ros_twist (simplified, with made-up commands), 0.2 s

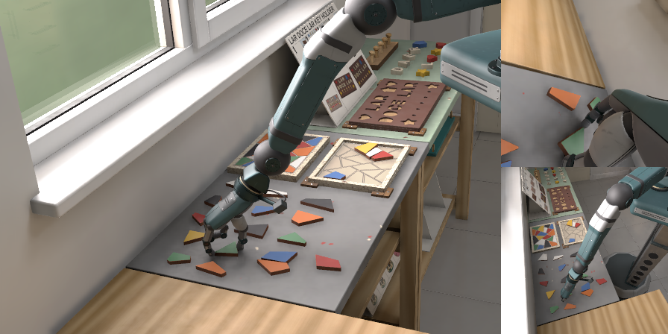R 273 628 16, 18 -1 -98, 10 99 0, 31, tips 15 15 125, 16 78 125, 7 43 69. Base. Camera -1030 974 866, 85 -28 -44, -34 -94 -8

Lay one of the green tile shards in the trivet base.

twist: {linear: {x: -0.002, y: 0.000, z: 0.010}, angular: {x: 0.00, y: 0.00, z: 0.00}}
gripper: {position: 0.016}
thumb: {thumb_x: 0.000, thumb_y: 0.000, thumb_z: 0.000}
index: {index_x: 0.000, index_y: 0.000, index_z: 0.000}
middle: {middle_x: 0.000, middle_y: 0.000, middle_z: 0.000}
cmd_vel: {linear: {x: 0.000, y: 0.000}, angular: {z: 0.00}}
